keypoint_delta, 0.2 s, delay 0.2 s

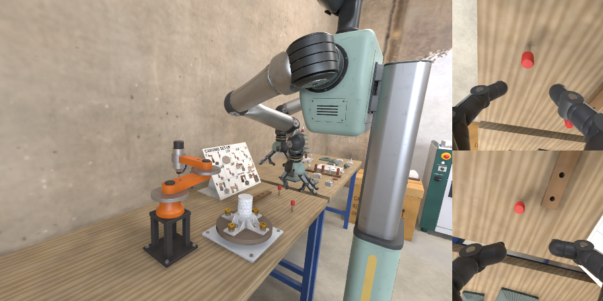R 316 315 1201, 0 100 0, -95 0 30, 39, tips 0 -29 129, 23 102 129, 0 28 131, -23 103 129. L 340 363 983, 12 97 19, -87 1 49, 43, tips 0 32 145, 23 -99 132, 0 -29 146, -23 -99 132. Base. Camera 496, 1 19 98, 100 -4 0

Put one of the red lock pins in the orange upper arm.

R499500500t500499500i500499501m500500500r500500500 L505545503507497505499498509t500498500i500498498m500501500r500496497 B500500500
